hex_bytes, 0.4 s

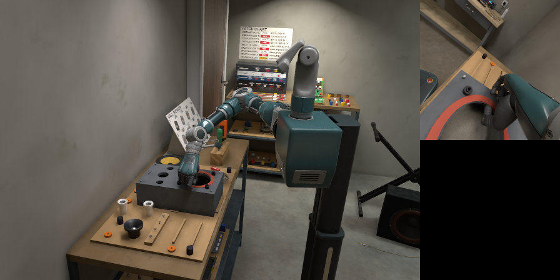R -56 716 1244, 0 100 0, -24 0 -97, 15, tips 17 26 107, 18 68 108, 6 43 72, -10 40 64, -22 41 56. Base. Camera 836, 1 37 93, 100 -2 0

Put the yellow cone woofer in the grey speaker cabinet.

7FB7F97A0800800800D7D8008008007F37FE7F48008008008018028117FB7F281B800800800
